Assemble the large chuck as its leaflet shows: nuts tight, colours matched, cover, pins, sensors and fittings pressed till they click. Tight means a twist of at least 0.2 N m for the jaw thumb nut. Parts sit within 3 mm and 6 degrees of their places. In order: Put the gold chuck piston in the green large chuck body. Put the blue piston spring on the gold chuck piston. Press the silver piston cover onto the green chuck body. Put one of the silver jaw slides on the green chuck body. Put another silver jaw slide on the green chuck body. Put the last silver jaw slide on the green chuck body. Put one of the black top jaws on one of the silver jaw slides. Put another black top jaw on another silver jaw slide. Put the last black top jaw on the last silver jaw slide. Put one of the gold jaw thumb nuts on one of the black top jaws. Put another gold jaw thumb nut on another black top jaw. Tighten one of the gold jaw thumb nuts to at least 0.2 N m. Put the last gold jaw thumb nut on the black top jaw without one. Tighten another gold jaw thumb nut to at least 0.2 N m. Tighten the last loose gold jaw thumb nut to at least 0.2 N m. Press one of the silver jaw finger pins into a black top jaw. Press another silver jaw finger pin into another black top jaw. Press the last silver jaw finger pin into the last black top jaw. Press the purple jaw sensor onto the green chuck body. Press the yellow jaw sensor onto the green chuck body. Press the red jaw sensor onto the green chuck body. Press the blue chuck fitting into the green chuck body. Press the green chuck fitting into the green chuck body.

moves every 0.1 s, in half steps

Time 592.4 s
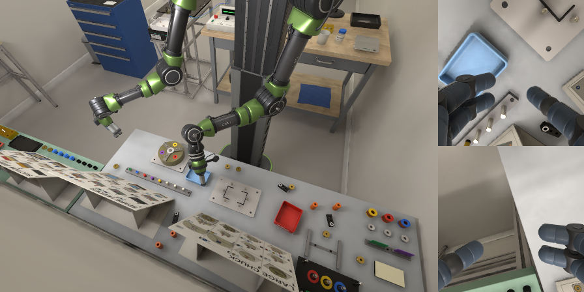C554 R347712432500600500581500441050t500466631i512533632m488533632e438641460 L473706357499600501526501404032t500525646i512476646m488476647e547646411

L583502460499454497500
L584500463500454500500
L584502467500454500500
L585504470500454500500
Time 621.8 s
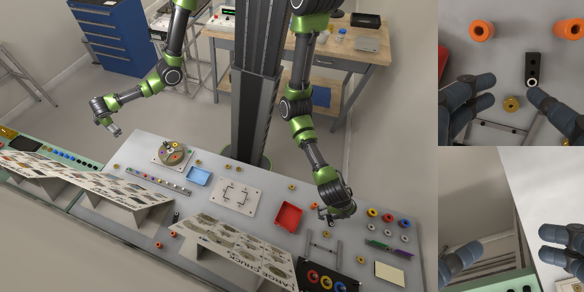C554 R347712432500600500581500441050t500466631i512533632m488533632e438640460 L605719315499600500599501485031t500525646i512477646m488476647e570646401

hold
hold
L503500504
hold
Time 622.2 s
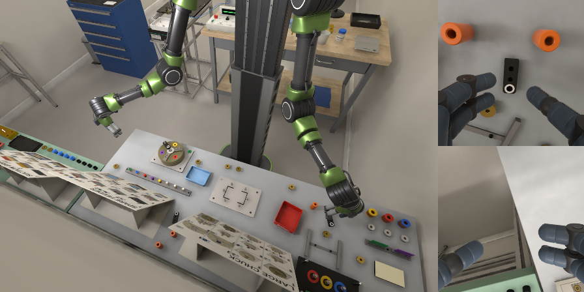C554 R347712432500600500581500441050t500466631i512533632m488533632e438640460 L610720316500600500600500491031t500525646i512477646m488476647e571645399

hold
hold
hold
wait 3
L499502502t500499500m500501500
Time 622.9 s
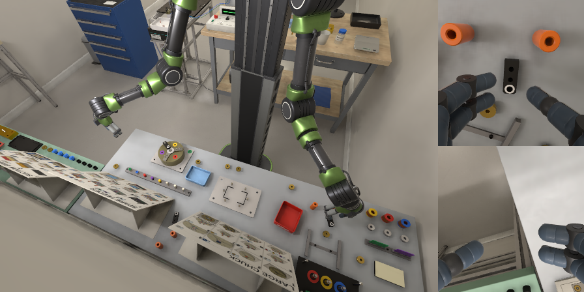C554 R347712432500600500581500441050t500466631i512533632m488533632e438640460 L610720316500600500600500491031t500525646i512477646m488476647e571645399

L499506502
L499510502
L500512500498498499500
L500514500
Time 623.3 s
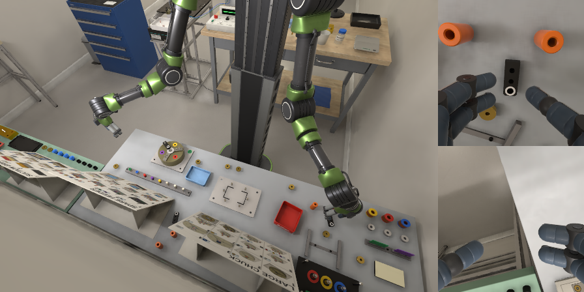C554 R347712432500600500581500441050t500466631i512533632m488533632e438640460 L610722316500600500600500492030t500524645i512477646m488477647e571645399

L500514500
L502514501
L502514501
L502514501
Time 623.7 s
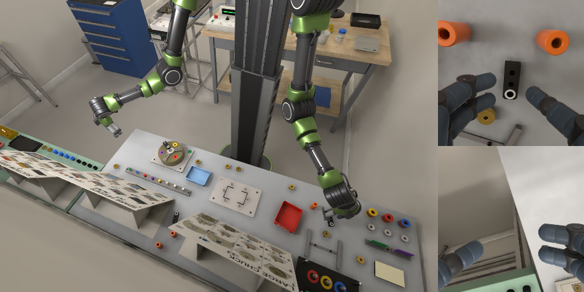C554 R347712432500600500581500441050t500466631i512533632m488533632e438640460 L610724316500600500600500492030t500524645i512477646m488477647e571645398

L501514498499498502500
L501514498
L501514498
L500514500
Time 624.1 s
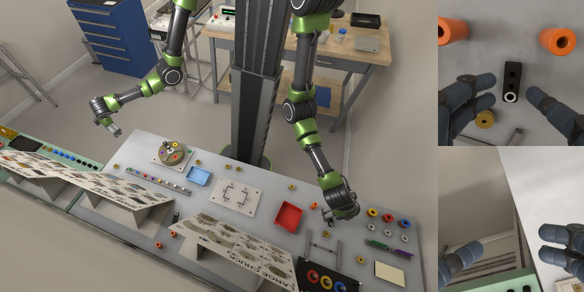C554 R347712432500600500581500441050t500466631i512533632m488533632e438640460 L610727316499600500600500493030t500524645i512477646m488477647e572645397

L502514501
L501514503
L502514501
L502514501
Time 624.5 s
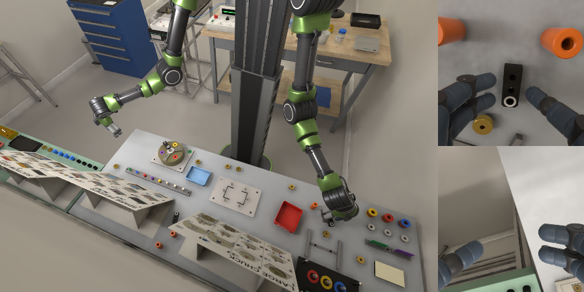C554 R347712432500600500581500441050t500466631i512533632m488533632e438640460 L610730316499600500600500493030t500524645i512477646m488477647e572645396

L502514501
L501512503
L501510503
L499508502
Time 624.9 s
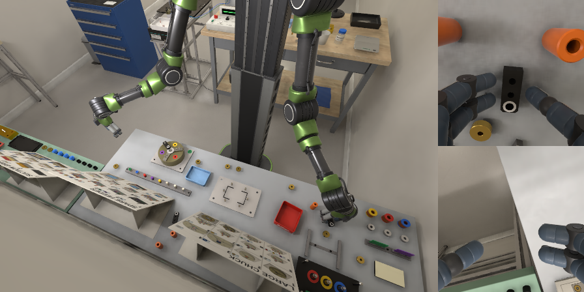C554 R347712432500600500581500441050t500466631i512533632m488533632e438640460 L610732316499600500600500493030t500524645i512477646m488477647e572644395

L500506500
hold
L501504503
L501504503
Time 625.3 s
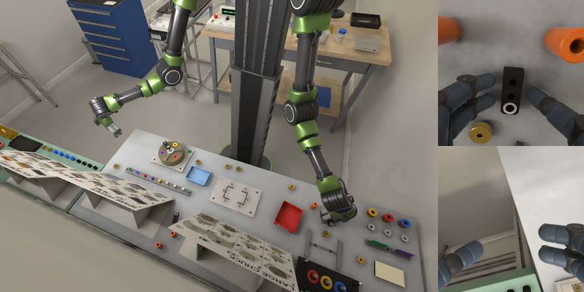C554 R347712432500600500581500441050t500466631i512533632m488533632e438640460 L610733315499600500600500493030t500524645i512477646m488477647e572644394

hold
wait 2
Lt500499500m500501500
L502500501t500495499i500503499m500504499
Lt500491497i500507498m500507498
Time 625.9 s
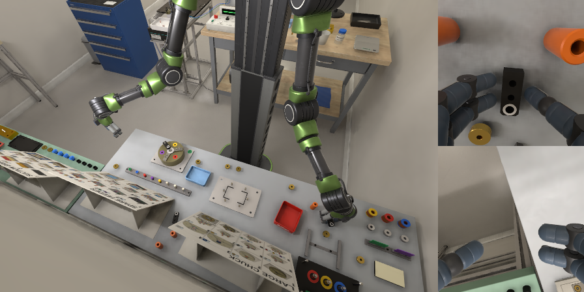C554 R347712432500600500581500441050t500466631i512533632m488533632e438640460 L610733316500600500600500493025t500521645i512478646m488479646e572644394

Lt500488496i500509498m500509497
Lt500491497i500508498m500508498
Lt500505502i500498501m500497501
Lt500502502i500499501m500499501
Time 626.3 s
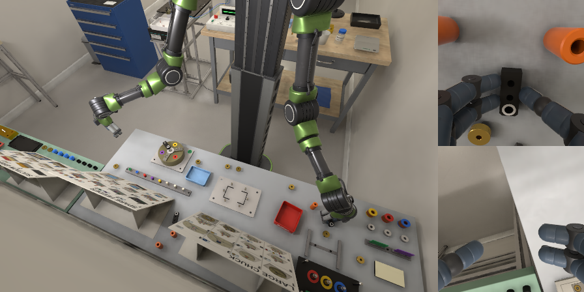C554 R347712432500600500581500441050t500466631i512533632m488533632e438640460 L610733315499600500600500493019t500518644i512481645m488482646e572644394

Lt500496500i500502500m500503500
Lt500490496i500507498m500508498
Lt500490496i500508498
Li500508498m500508498
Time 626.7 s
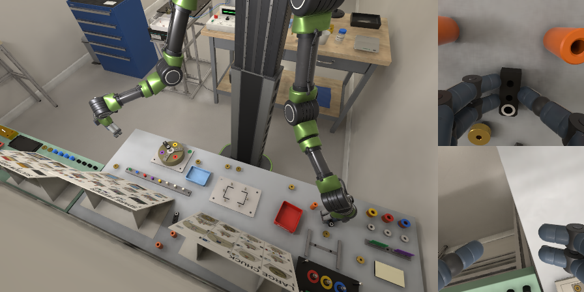C554 R347712432500600500581500441050t500466631i512533632m488533632e438640460 L610733315499600500600500493015t500515644i512482646m488483646e572644394

hold
hold
L502496501
L502492501
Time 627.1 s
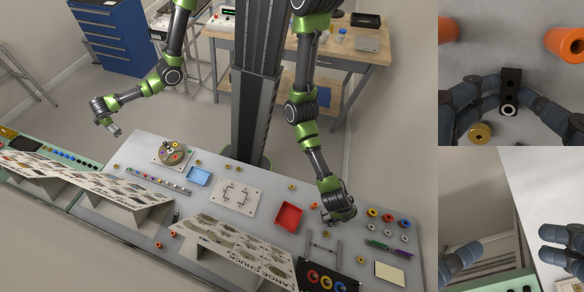C554 R347712432500600500581500441050t500466631i512533632m488533632e438640460 L610733315499600500600500493015t500515644i512482646m488483646e572644394

L502488501
L499486502
L499474502
L501460503
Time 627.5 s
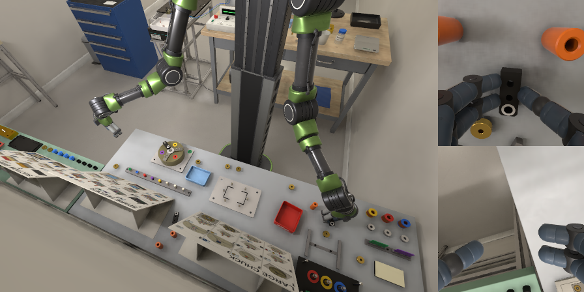C554 R347712432500600500581500441050t500466631i512533632m488533632e438640460 L610730315500600500600500493015t500515644i512482646m488483646e572644395

L501448503
L501446503
L501446503t500493498i500508497m500509497
L493448501500502500500
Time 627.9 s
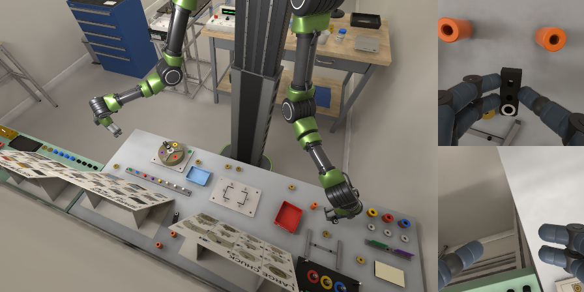C554 R347712432500600500581500441050t500466631i512533632m488533632e438640460 L610721316500600499600500493015t500516644i512483646m488483646e571645398

L457458497500508500500
L417472493500516500500
L387480495500520500500
L376482496500524500500
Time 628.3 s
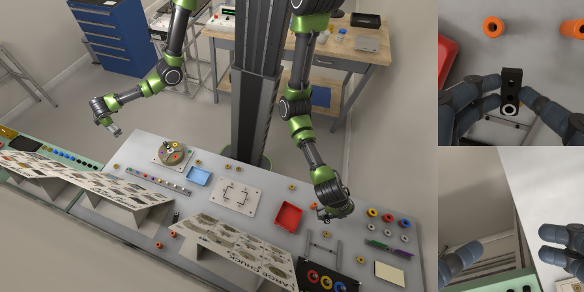C554 R347712432500600500581500441050t500466631i512533632m488533632e438640460 L597716314500600499599500485015t500516644i512483645m488484646e569646401

L370482502500524500500
L368484508502526501500
L367484514501526503500
L369486519501526503500
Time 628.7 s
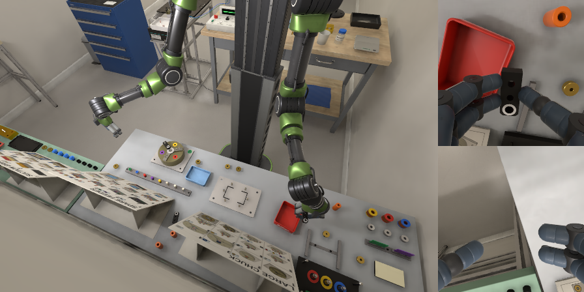C554 R347712432500600500581500441050t500466631i512533632m488533632e438640460 L575714315500600500595500470015t500516644i512483645m488484646e565647406

L371486525499526502500
L373486528499528502500
L375488534499528502500
L377486534501528503500
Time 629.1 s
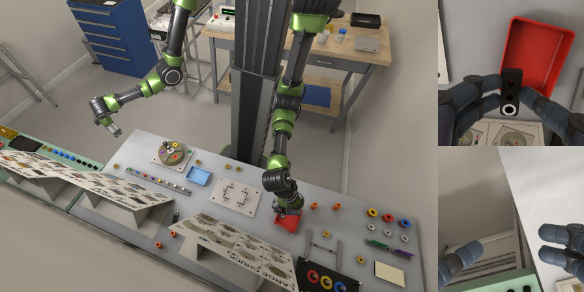C554 R347712432500600500581500441050t500466631i512533632m488533632e438640460 L553711320500600499590499456015t500516644i512483645m488484646e563647410

L379488540502526501500
L377490543502528501500
L377492548502528501500
L378492551499530502500
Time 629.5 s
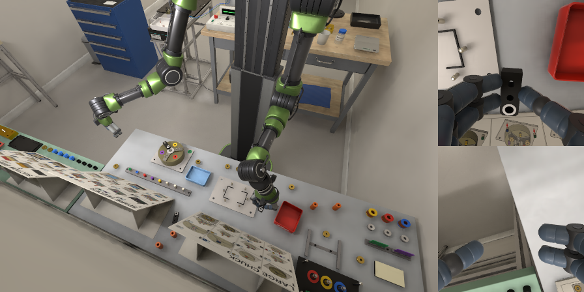C554 R347712432500600500581500441050t500466631i512533632m488533632e438640460 L533710327501600500581499442015t500516644i512483645m488484646e561648412

L379490553499528502500
L378492555501530503500
L377492559501530503500
L378494561501528503500
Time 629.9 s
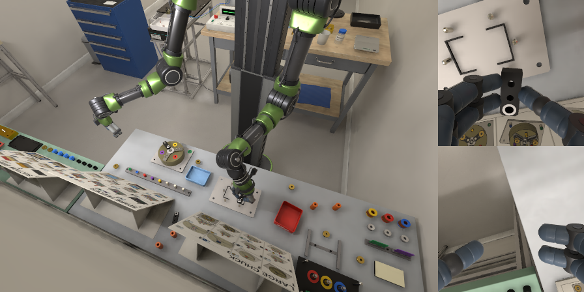C554 R347712432500600500581500441050t500466631i512533632m488533632e438640460 L512709336500600499570499429015t500516644i512483645m488484646e559647412

L381494563501528503500
L388494564502528501500
L391496566502528501500
L392498568502526501500
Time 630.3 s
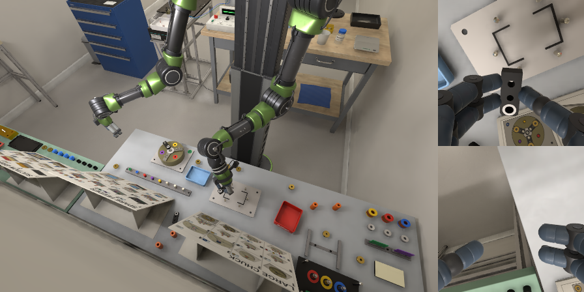C554 R347712432500600500581500441050t500466631i512533632m488533632e438640460 L493708346500600499558499419015t500516644i512483645m488484646e554647411

L392500573501526503500
L398500575501524503500
L400500579500524500500
L403500582500524500500
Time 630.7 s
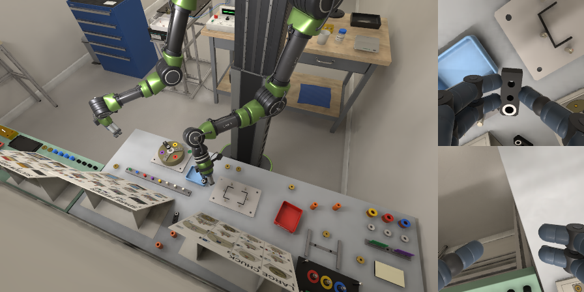C554 R347712432500600500581500441050t500466631i512533632m488533632e438641460 L475708359500600499546499411015t500516644i512483645m488484646e546646411

L404500585502524501500
L406502590501524503500
L411502593502524501500
L414502596502524501500
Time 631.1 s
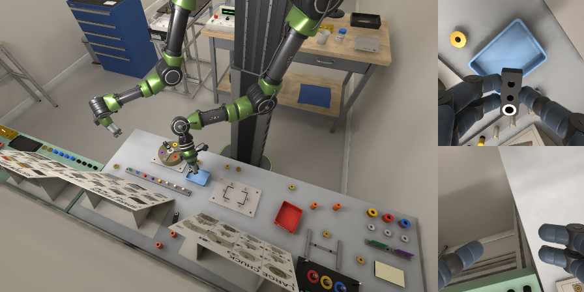C554 R347712432500600500581500441050t500466631i512533632m488533632e438641460 L459709373500600499533499406015t500516644i512483645m488484646e538643412

L418502598502522501500
L421504604501522503500
L426504609499522502500
L429504612500522500500
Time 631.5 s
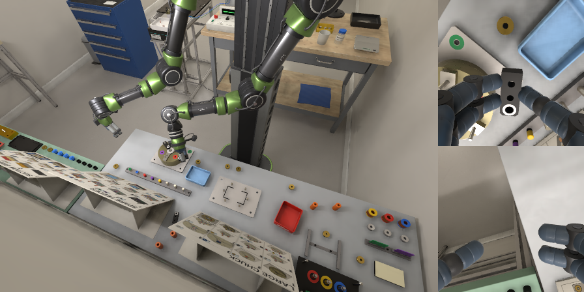C554 R347712432500600500581500441050t500466631i512533632m488533632e438641460 L445710391500600499521499402015t500516644i512483645m488484646e528640416

L434504610502520501500
L442504603502518501500
L460502579502514501500
L479500550
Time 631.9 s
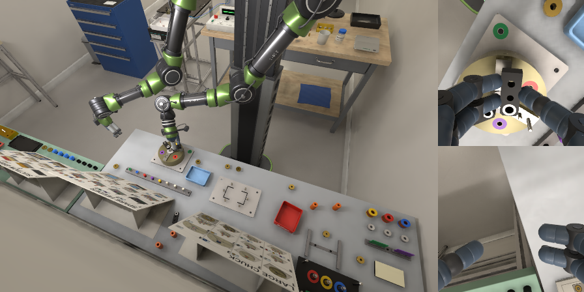C554 R347712433500600500581500441050t500466631i512533632m488533632e438641460 L436711406500600500511499401015t500516644i512483645m488484646e519636421

hold
hold
hold
Li500507498m500509496
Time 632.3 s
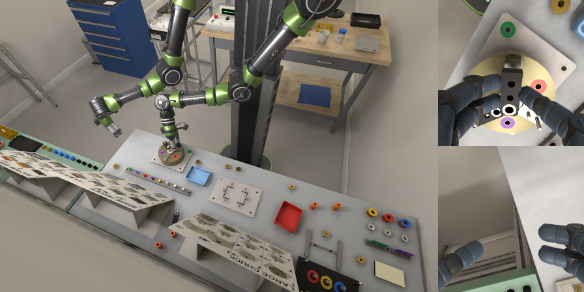C554 R347712432500600500581500442050t500466631i512533632m488533632e438641460 L435711408500600500511500401015t500516644i512483645m488484646e518635422

hold
hold
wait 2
L504498500
hold
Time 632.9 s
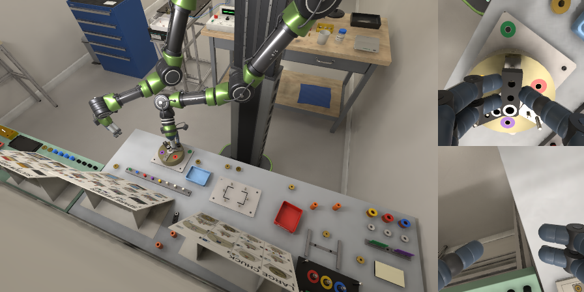C554 R347712433500600500581500441050t500466631i512533632m488533632e438641460 L435711408500600500511500401015t500516644i512484646m488485645e518635422

hold
hold
L504500502499502502500
L504502502
hold
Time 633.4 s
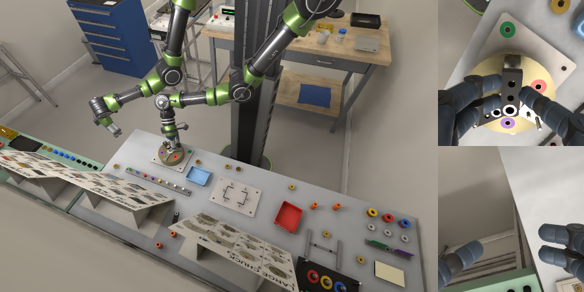C554 R347712432500600500581500441050t500466631i512533632m488533632e438641460 L436711408500600500510500400015t500516644i512484646m488485645e518635422

L504502500500502500500
L504504500
hold
L503502499
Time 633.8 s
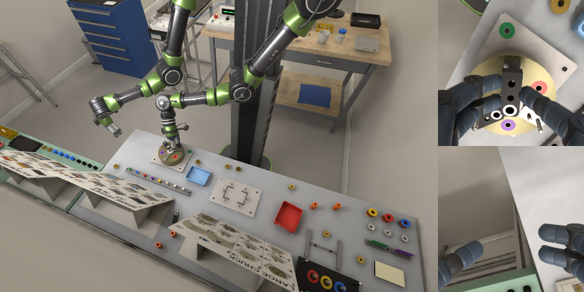C554 R347712432500600500581500441050t500466631i512533632m488533632e438641460 L436712408500600500509500400015t500516644i512484646m488485645e518635422

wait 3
L504498502
hold
hold
L504500502
L504502502
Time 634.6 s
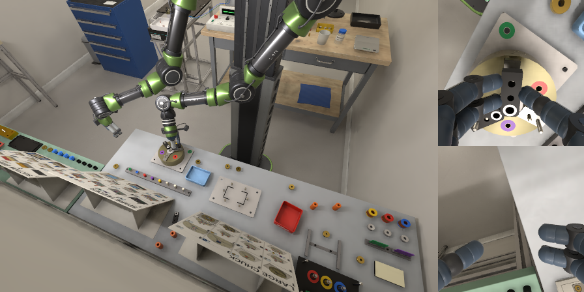C554 R347712432500600500581500441050t500466631i512533632m488533632e438641460 L436712408500600500509500400015t500516644i512484646m488485645e518635422

L502504501
L502504501
L502504501
L504504500
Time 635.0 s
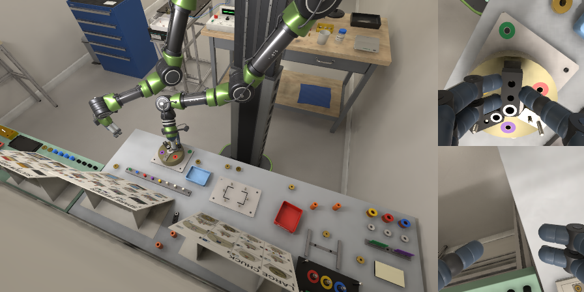C554 R347712432500600500581500441050t500466631i512533632m488533632e438641460 L436713408500600500509500400015t500516644i512484646m488485645e518635422

L504504500
L503504499
L502504501
L502504501
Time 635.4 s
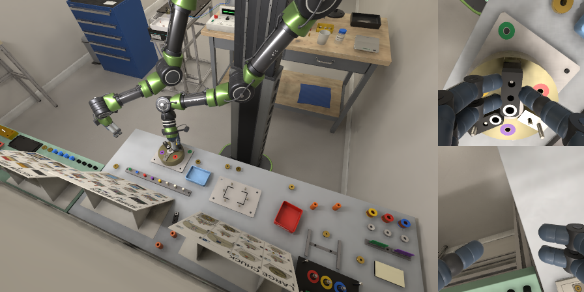C554 R347712432500600500581500441050t500466631i512533632m488533632e438641460 L436714408500600500509500400015t500516644i512484646m488485645e518635422

L502504501
L502504501
L502504501
L504504500
